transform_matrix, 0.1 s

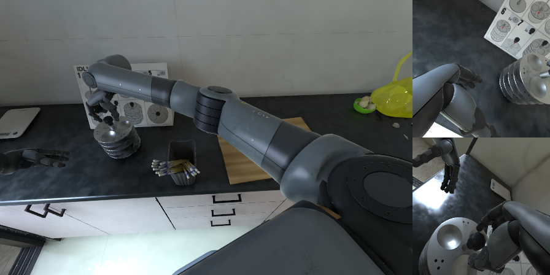R 715 92 196, 0 0 -100, 50 86 0, 28, tips 17 16 124, 26 77 125, 6 43 75, -13 40 66. L 625 273 149, -22 -79 -57, -81 -18 56, 96, tips 17 13 122, 29 -106 123, 6 -107 125, -18 -107 121. Camera 119 -34 657, 57 -28 -77, -44 -90 0
right matrix: -0.864 0.504 0.003 0.715 0.504 0.864 -0.003 0.092 -0.005 -0.001 -1.000 0.196; gripper: 0.028; thumb: 0.017 0.016 0.124; index: 0.026 0.077 0.125; middle: 0.006 0.043 0.075; ring: -0.013 0.040 0.066
left matrix: 0.550 -0.806 -0.220 0.625 -0.585 -0.183 -0.790 0.273 0.596 0.563 -0.573 0.149; gripper: 0.096; thumb: 0.017 0.013 0.122; index: 0.029 -0.106 0.123; middle: 0.006 -0.107 0.125; ring: -0.018 -0.107 0.121

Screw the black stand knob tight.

right matrix: -0.862 0.507 0.003 0.715 0.507 0.862 -0.004 0.092 -0.005 -0.001 -1.000 0.196; gripper: 0.023; thumb: 0.017 0.021 0.124; index: 0.025 0.072 0.125; middle: 0.006 0.043 0.074; ring: -0.013 0.041 0.066
left matrix: 0.549 -0.806 -0.220 0.625 -0.585 -0.183 -0.790 0.273 0.596 0.563 -0.572 0.149
